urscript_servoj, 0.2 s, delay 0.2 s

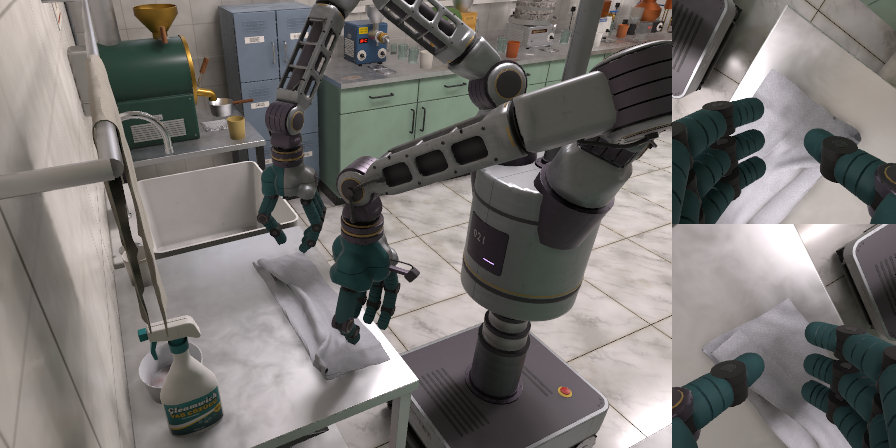R joints 14 41 13 105 -44 44 -118, 657 -241 956, -2 -1 -100, -86 51 1, 42, tips 0 -36 232, 37 34 235, 0 34 234, -37 33 235. L joints 30 52 45 107 -69 61 -91, 648 155 954, -1 1 -100, 83 56 -1, 42, tips 0 37 232, 37 -33 235, 0 -34 235, -37 -33 235. Torso joints 177. Camera 1034 857 1695, -36 -78 -52, -91 42 0
servoj([0.2393, 0.7086, 0.2242, 1.8333, -0.7712, 0.7616, -2.0644]) # right
rq_move(202) # right
set_thumb([0.000, -0.036, 0.232]) # right
set_index([0.037, 0.034, 0.235]) # right
set_middle([0.000, 0.034, 0.234]) # right
set_ring([-0.037, 0.033, 0.235]) # right
servoj([0.5165, 0.9113, 0.7813, 1.8641, -1.2014, 1.0579, -1.5931]) # left
rq_move(202) # left
set_thumb([0.000, 0.037, 0.232]) # left
set_index([0.037, -0.033, 0.235]) # left
set_middle([0.000, -0.034, 0.235]) # left
set_ring([-0.037, -0.033, 0.235]) # left
set_torso([0.177])

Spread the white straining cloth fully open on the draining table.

servoj([0.1932, 0.7083, 0.1628, 1.8206, -0.7137, 0.7572, -1.8169]) # right
rq_move(206) # right
set_thumb([0.000, -0.035, 0.232]) # right
set_index([0.037, 0.032, 0.235]) # right
set_middle([0.000, 0.033, 0.235]) # right
set_ring([-0.037, 0.032, 0.234]) # right
servoj([0.4996, 0.8945, 0.7510, 1.8618, -1.1664, 1.0424, -1.3428]) # left
rq_move(206) # left
set_thumb([0.000, 0.035, 0.232]) # left
set_index([0.037, -0.032, 0.235]) # left
set_middle([0.000, -0.033, 0.235]) # left
set_ring([-0.037, -0.032, 0.235]) # left
